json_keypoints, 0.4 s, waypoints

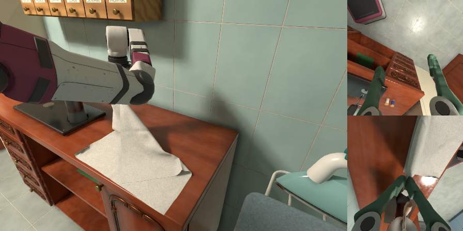R 453 -379 173, 6 5 -100, -68 73 -1, 2. L 532 382 209, 0 0 -100, 0 100 0, 100. Camera -233 -418 465, 85 -20 -49, -23 -97 1
{"right": {"points": [445.4, -385.2, 292.2, 460.5, -387.1, 172.7, 445.8, -371.3, 172.5]}, "left": {"points": [532.1, 382.3, 328.7, 532.2, 442.3, 208.7, 532.2, 322.3, 208.6]}}

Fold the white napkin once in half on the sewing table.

{"right": {"points": [506.6, -431.5, 283.9, 514.1, -438.7, 164.0, 500.3, -424.3, 163.9]}, "left": {"points": [532.1, 382.7, 328.6, 532.1, 442.7, 208.6, 532.1, 322.7, 208.6]}}
